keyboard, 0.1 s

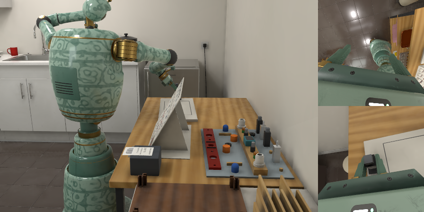R 117 526 2146, 69 73 -1, -1 0 -100, 24. L -459 240 2232, 0 100 0, 86 0 -51, 110. Base. Camera 609, 0 28 96, 100 2 0

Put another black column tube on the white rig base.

R> f3 x24
